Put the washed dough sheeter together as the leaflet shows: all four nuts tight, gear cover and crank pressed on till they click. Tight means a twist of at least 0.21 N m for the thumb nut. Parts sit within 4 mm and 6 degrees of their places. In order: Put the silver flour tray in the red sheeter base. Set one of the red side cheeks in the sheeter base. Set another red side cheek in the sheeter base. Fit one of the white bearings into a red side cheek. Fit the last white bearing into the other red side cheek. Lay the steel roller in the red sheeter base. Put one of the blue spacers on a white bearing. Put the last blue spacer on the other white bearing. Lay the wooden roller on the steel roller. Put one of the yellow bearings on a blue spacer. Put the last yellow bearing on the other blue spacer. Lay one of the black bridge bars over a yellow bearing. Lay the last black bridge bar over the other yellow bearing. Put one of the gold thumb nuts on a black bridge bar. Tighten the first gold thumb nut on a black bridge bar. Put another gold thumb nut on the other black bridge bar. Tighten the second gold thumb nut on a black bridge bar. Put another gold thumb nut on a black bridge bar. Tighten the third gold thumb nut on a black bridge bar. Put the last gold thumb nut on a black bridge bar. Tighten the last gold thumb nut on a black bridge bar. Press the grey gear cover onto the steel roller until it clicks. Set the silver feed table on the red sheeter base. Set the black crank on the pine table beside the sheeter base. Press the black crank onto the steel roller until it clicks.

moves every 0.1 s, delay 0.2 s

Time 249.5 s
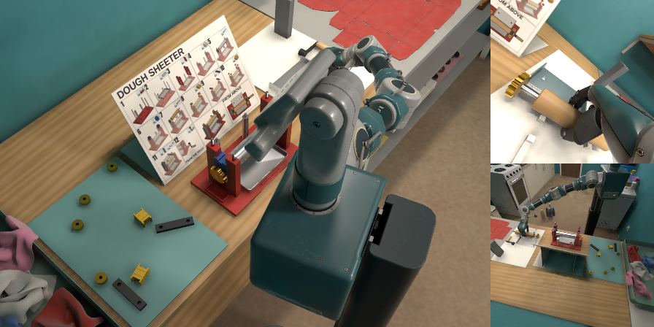C553 R558798560487599511425483564039t515516625i524570626m507569626r490541566l479539560e584727464

Rt503536490i498485495m499483493
Rt503535489i498484495m499483493r500500497l501500497
Rt503536489i498483495m499482493r500500497l501501498
Rl501501498
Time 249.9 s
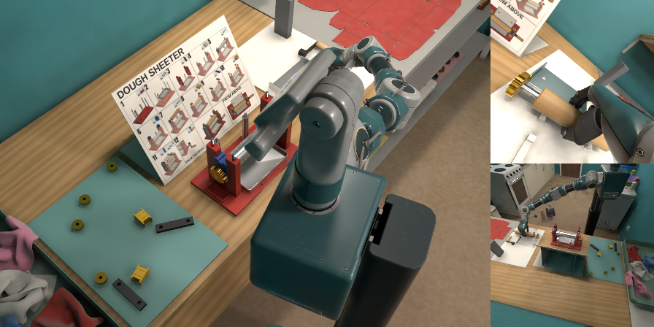C553 R558798560487599511425483564035t515518624i524568625m506568625r490541563l479539557e584728464

Rr500500497l500500498
R500496497t503535489l500500498
R500495497r500501497l500500498
hold
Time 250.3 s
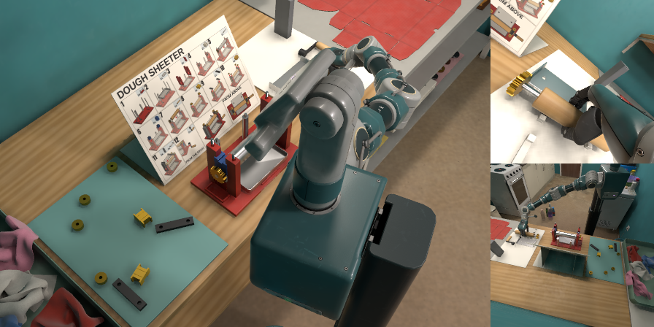C553 R558798560487599511425483564034t515519624i524568625m506568625r490541561l479540555e584728464

Rr500501498l500501498
hold
Rt502535489r499501499
hold
R499496497
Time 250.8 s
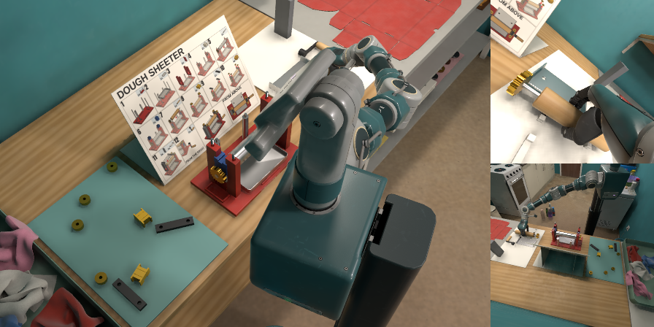C553 R558797560487599511425483564034t515519624i524568625m505568626r491541557l479541552e584727464

R499495497
R500493497e496503501
R500492498e496504501
R499491497e498503500
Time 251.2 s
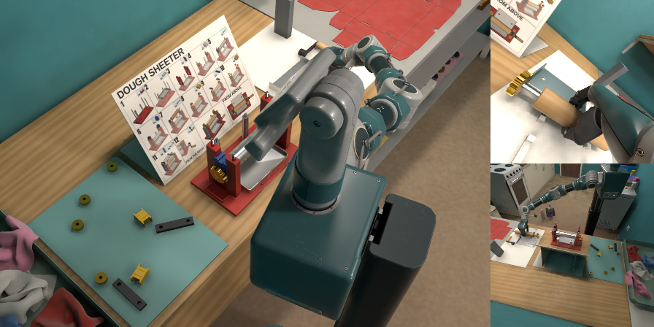C553 R558797559487599511425483564034t515519624i524568625m506568626r490542557l478541551e585727463

R499491497e499502501
R500492497e497502501
R500495497e496503502
hold
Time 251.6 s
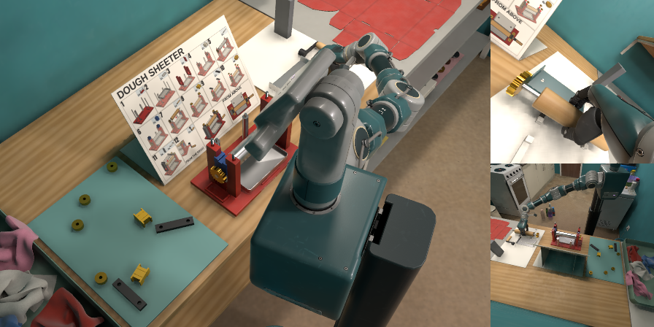C553 R558794559487599511425483564034t514519624i524568625m506568626r490542557l478541551e585728462

hold
hold
hold
hold
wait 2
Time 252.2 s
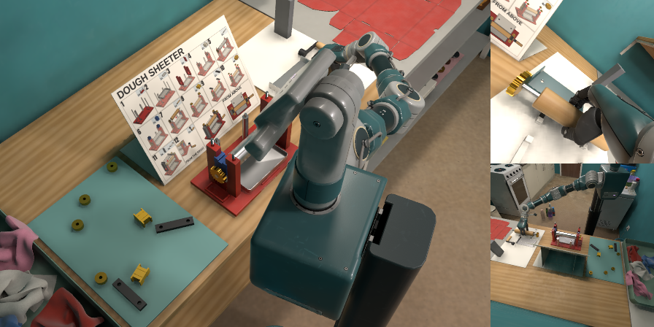C553 R558794559487599511425483564034t514519624i524568625m505568626r490542557l478541551e586729462

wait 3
R499498498
hold
hold
R500498498
R500495498
R500488497e496491503
R499479497e496481503
R499472497e496475503
R499470497e497474503
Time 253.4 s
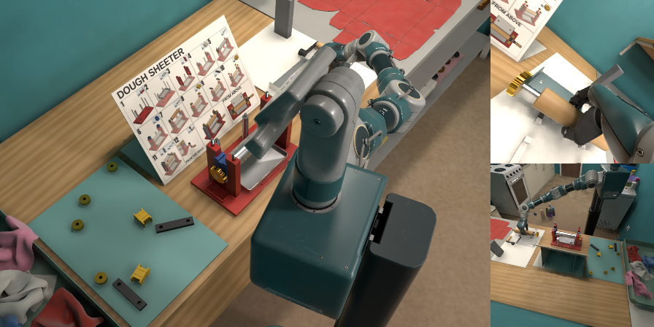C553 R558793559487599511425483564034t514519624i524568625m505568626r490542557l478541551e586728462

R500472498e497475504
R500478498e494478504
R500486498t502534489i498482494r500501499l500501500e493486504
Re493495504
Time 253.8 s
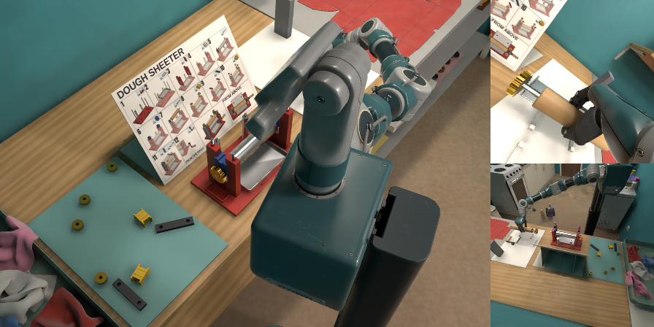C553 R558781559487599511425483564034t514519624i524568625m505568626r490542557l478541551e586717462

hold
hold
hold
R499495497
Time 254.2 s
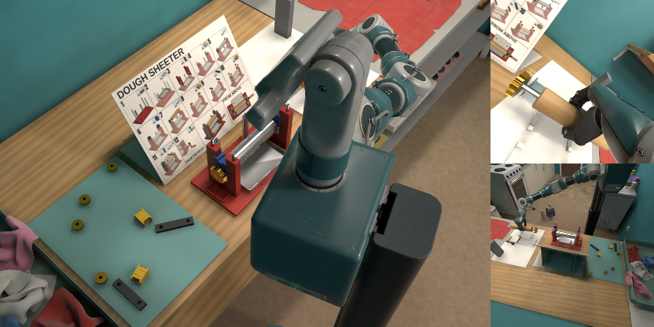C553 R558779559487599511425483564034t514519624i524568625m506568626r490543556l478542551e585714462

R499490497
R499482496
R500471496
R501464494
R498460490
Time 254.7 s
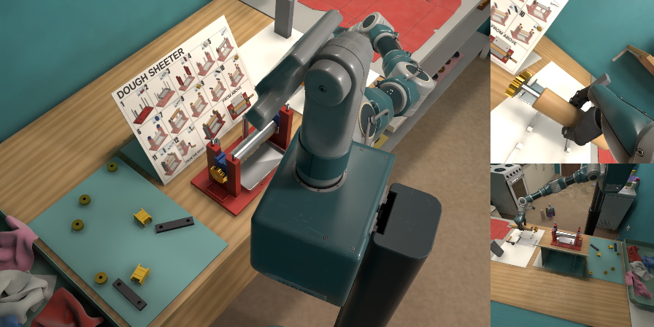C553 R558777559487599511425483564034t514519624i524568625m506568626r490543556l478542551e587713461

R494461483499500499500
R487465475499500498500
R483469469498500498500
R481473465498500498500
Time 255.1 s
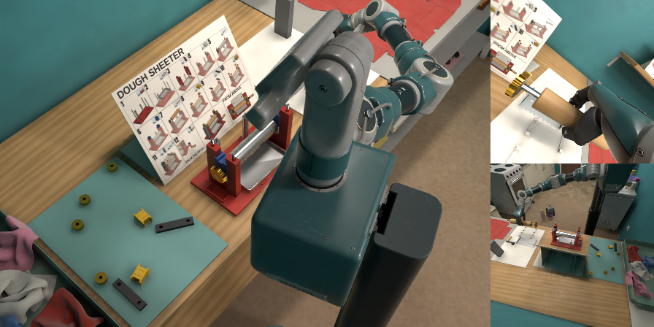C553 R557762556487599511425483564034t514519624i524568625m506568626r490543556l478542551e596706457

R480474463498500497500
R476479462497500497500
R472484463497500497500
R469491465497500498500
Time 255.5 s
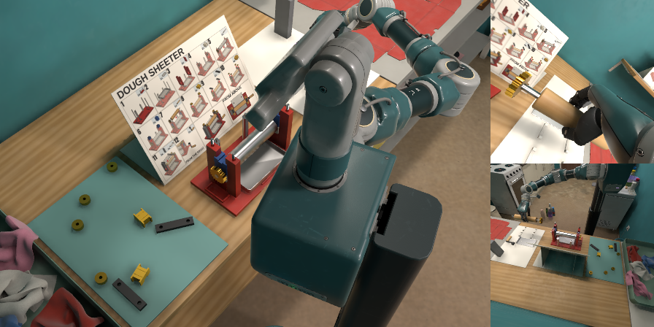C553 R551751543491599509425488564034t513519624i524568625m506568626r490543556l478542551e605699449

R469495466497500497500
R469498465497500497500
R468498464497500497500e501492501
R468499464497500497500t504534490i497482494m500481492e500495502
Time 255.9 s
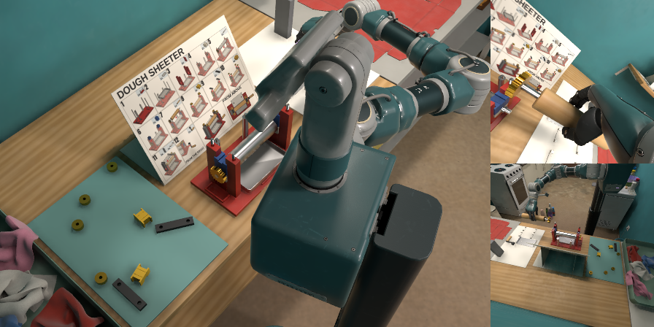C553 R541747530494600505424492565034t513519624i524568625m506568626r490543556l478542551e610693445

R469499465497500497500e498496505
R470500464497499497500e497496506
R470500463497499497500e496498507
R469499462497500498500e495499509
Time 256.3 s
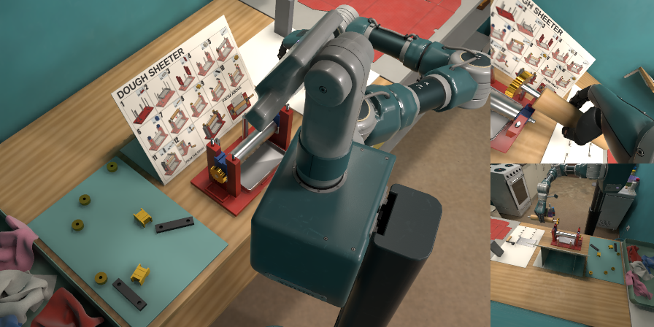C553 R528747514499600501424499565034t514519624i523568625m506568626r490543556l478542551e610690446

R469499462497500497500e493499513
R469499462497500497500e490499516
R469499462498500497500e487498519
R470499462498500497500e485498521
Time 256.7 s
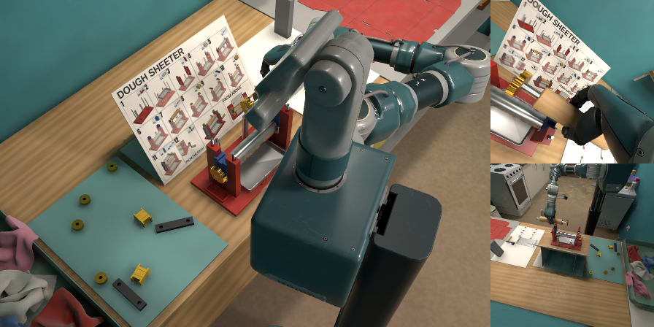C553 R516748499503600497424504565034t514519624i523568625m506568626r490543556l478542551e608689449

R472502463497499497500e482497523
R475508469e481497522
R479516476499500499500e482497520
R484517483
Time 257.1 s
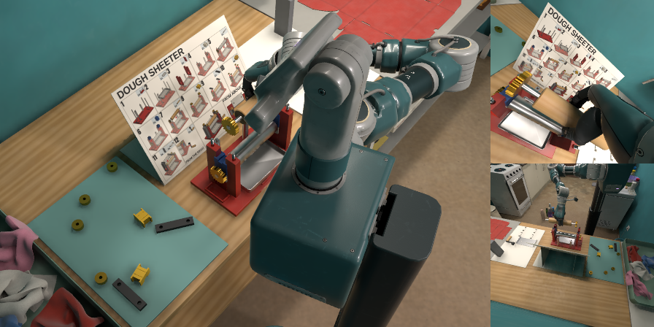C553 R505748484507600494424509565034t514519624i523568625m506568626r490543556l478542551e602689457

R489513488
R495507493e493494507
hold
hold
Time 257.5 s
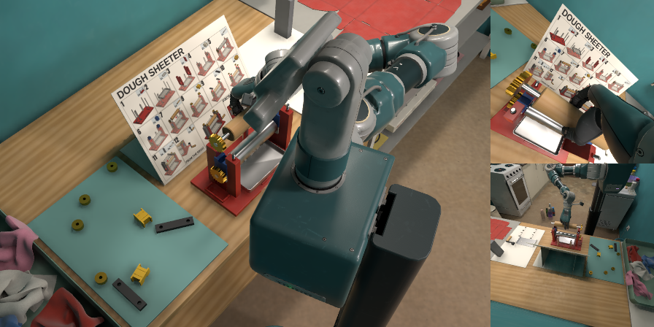C553 R498755477508599493424510564034t514519624i523568625m506568626r490543556l478542551e595687464

hold
hold
hold
R500499499
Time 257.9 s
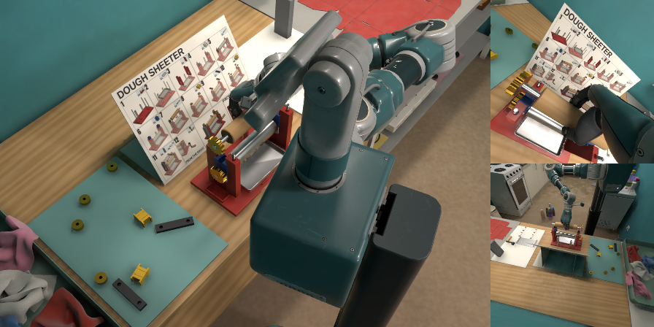C553 R498755476508599493424510564034t514519624i523568625m506568626r490543556l478542551e594686465

hold
R500500499
hold
R500499499
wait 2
R500500498
R500502498
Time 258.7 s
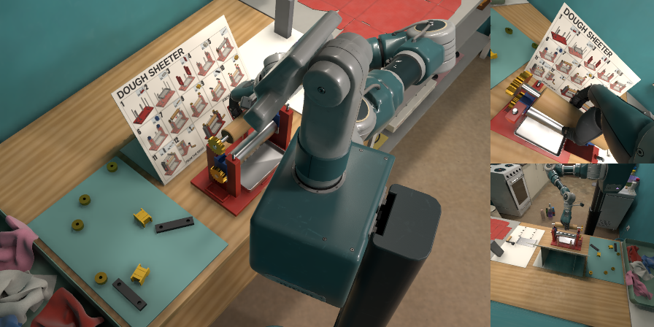C553 R498756476508599493424510564034t514519624i523568625m506568626r490543556l478542551e594686465

R501504498e498494502
R501505498t505534490
R500504498
R500504498
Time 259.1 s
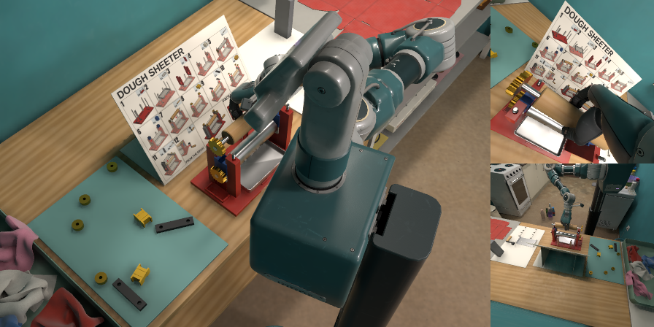C553 R498757476508599493424511564034t514519624i523568625m506568626r490543556l478542551e594685466

R500504498500499499500
R501505498
R500504498e497494503
R500505498e497494503
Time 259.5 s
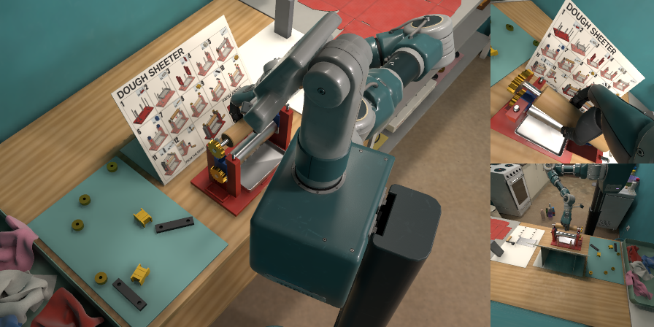C553 R498759476509599493424511564034t516519624i523568625m506567626r490543556l478542551e593684467

R500504498501500500500e497494503
R500505498
R500504498t502534489
R500505498
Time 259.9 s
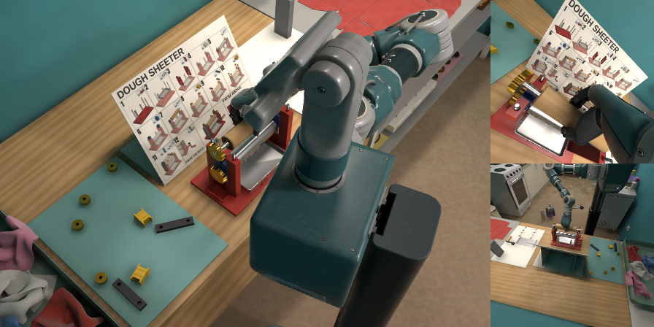C553 R498762476509599493424511564034t516519624i523568625m506567626r490543556l478542551e591682468

R500505499
R500505499e497496503
R500505499e496496503
R500505498e497496503
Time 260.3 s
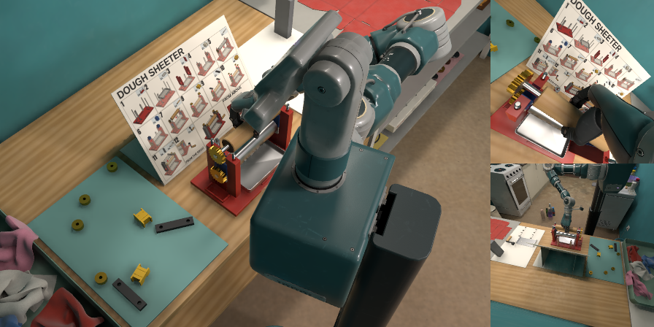C553 R498765476509599494424511564033t515519624i523568625m506567626r490543556l478542551e590682469

R500505498e497497503
R500504499e497496503
R500502499
R500500499
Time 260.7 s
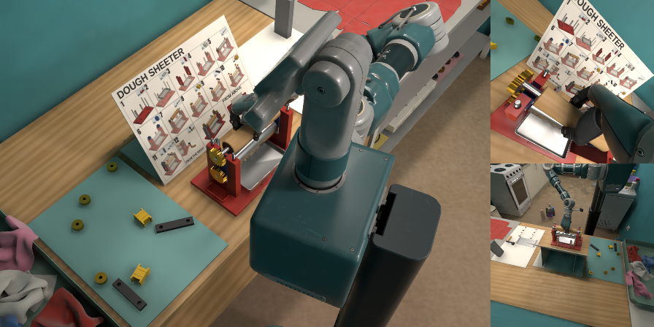C553 R498767476509599494424511564033t515519624i523568625m506567626r490543556l478542551e588680471

hold
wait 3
R500499499t501534490
R499500499
R499501499500499500500e497496502
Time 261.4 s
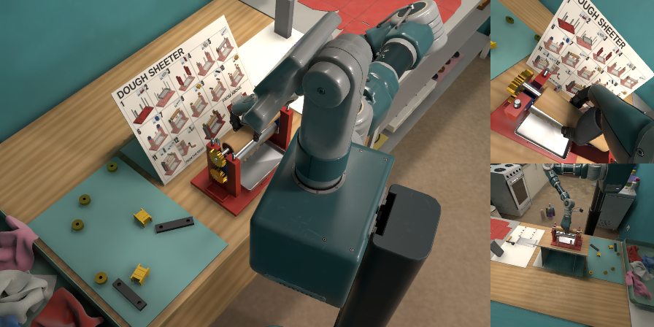C553 R498768476509599494424511564033t515519624i523568625m506567626r490543556l478542551e587680471

Re497495502
R500500499500499500500
R500500498
R500501498
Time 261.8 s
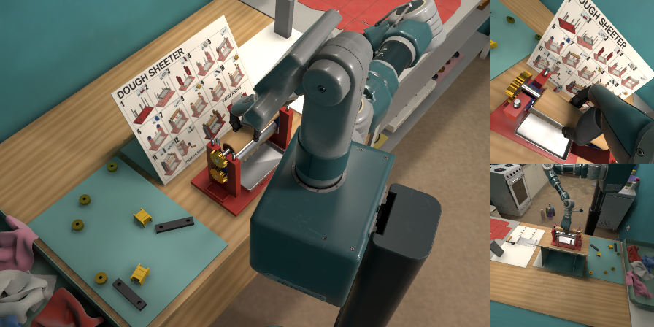C553 R498768476509599494423511563033t513519624i523567625m506568626r490543556l478542551e586678472

R500501498
R500501498
R500501498
R500501498t504534490
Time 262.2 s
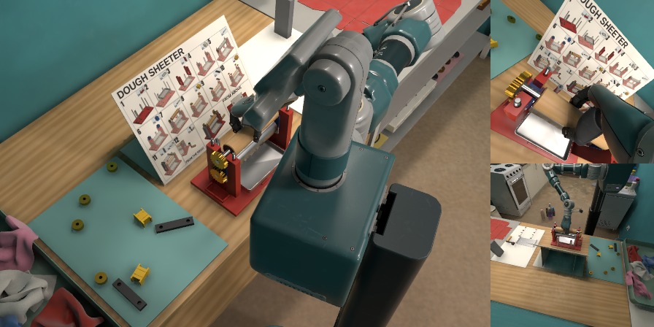C553 R498769476509599494423511563033t513519624i523567625m506568626r490543556l478542551e586678473

R500501498
R500501498e497496503
R500502499
R500502499
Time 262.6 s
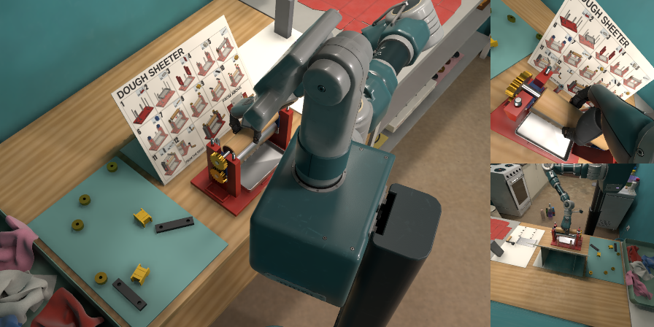C553 R498770476509599494423511563033t514519624i523567625m506567626r490543556l478542551e585678473

R500501499
R500501499
R500501499
hold
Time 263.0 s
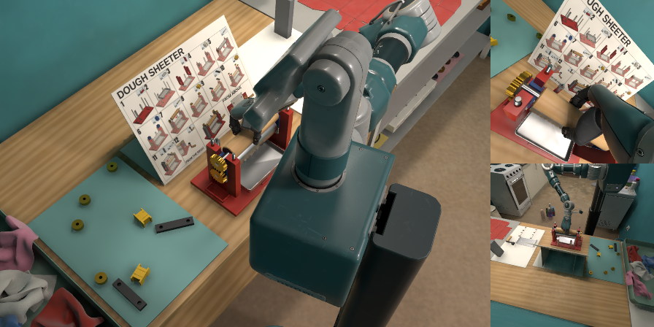C553 R498771476509599494423511563033t514519624i523567625m506567626r490543556l478542551e583677474

hold
hold
hold
hold
hold
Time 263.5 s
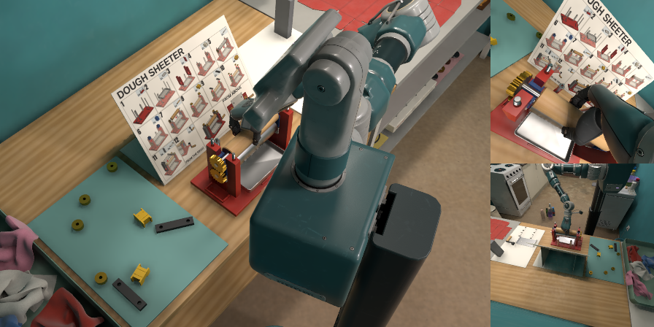C553 R498772476509599494423511563033t514519624i523567625m506567626r490543556l478542551e583677474

R501499498
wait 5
R501500498
hold
R501501498
R501501498
R501502498
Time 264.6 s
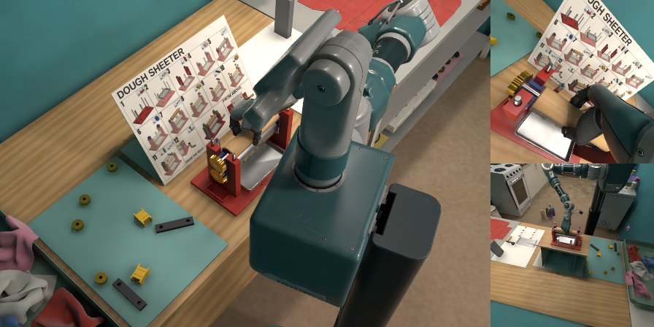C553 R498772476509599494423511563033t514520624i523567625m506567625r490543556l478542551e583677474

hold
hold
hold
hold
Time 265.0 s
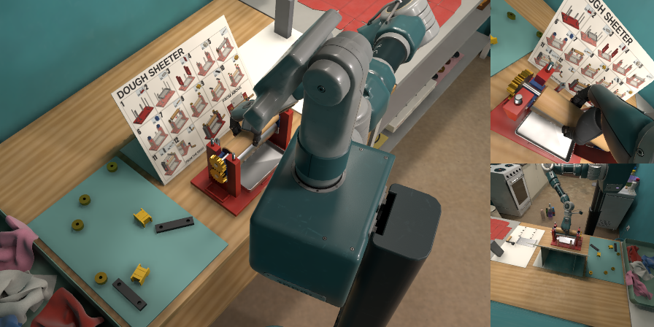C553 R498773476509599494423511563031t515521624i523567625m506566625r490543556l478542551e583677475

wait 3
R501501499t501518496i500491497m499490496
Rt500502500i500499500m500499500
Rt500499500i500501500m500501500
Rt500498500i499502500m500502500
Rt500498500i500502500m500502500
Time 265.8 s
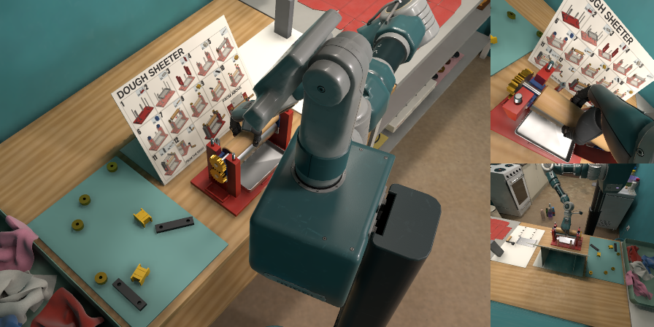C553 R498773476509599494423511563032t515520624i523567625m506567625r490543556l478542551e582677475

Rt500497500i500503500m500503500
Rt500494500i500508500m500510500r500499502l500499501
Rt500490500i500513500m500514500r500498506l501498505
Rt500494500r500499505l500499503
Ri501506500l501499505
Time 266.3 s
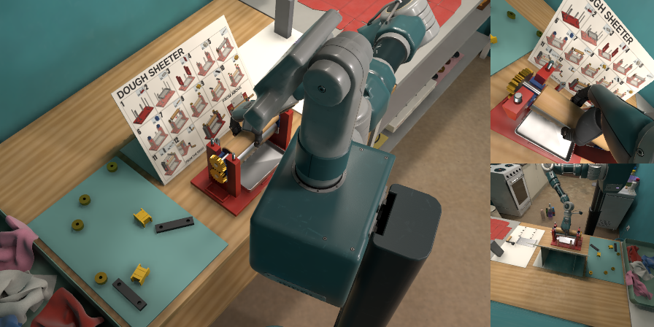C553 R499774476509599494423511563038t514517624i523571625m506570626r490543556l478542551e583677475

Rr500500502l500499504
Rr500500503
Rr500500504
Ri500501500r500500504l501500501
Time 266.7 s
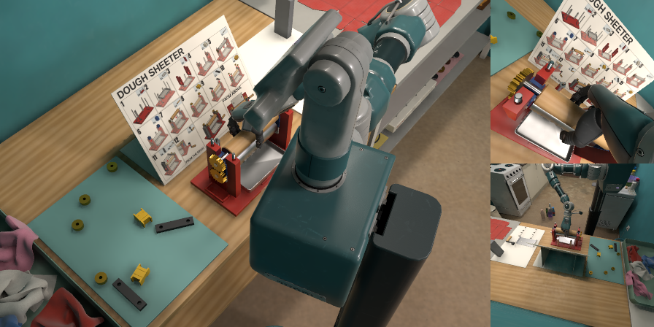C553 R499773476509599494423511563058t514510624i523582625m506583626r490541561l479540556e583677475

Rr500499505
hold
Rr500499505
hold
